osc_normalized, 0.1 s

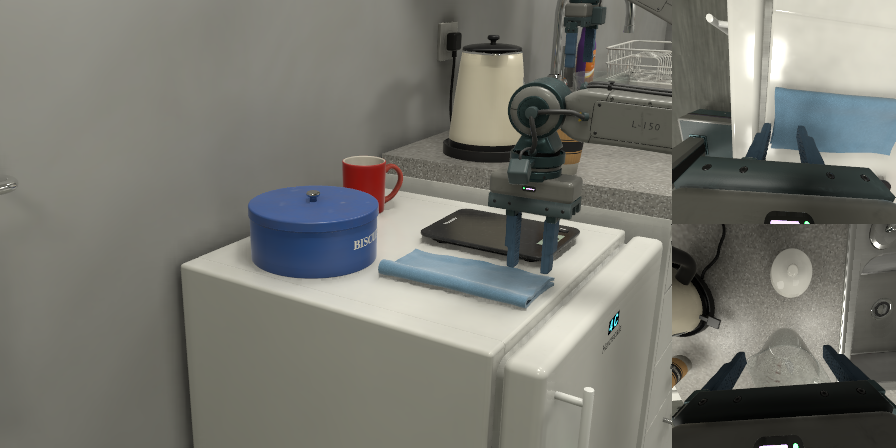R 724 -239 235, 0 0 -100, 0 -100 0, 110. L 512 544 49, 0 0 -100, 100 3 0, 36. Camera 160 1497 425, 55 -78 -31, -82 -58 -1

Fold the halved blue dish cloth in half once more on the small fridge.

[0.000, 0.000, 0.000, 0.000, 0.000, 0.000, -1.00, 0.005, 0.001, -0.054, 0.000, 0.000, 0.000, 0.34]
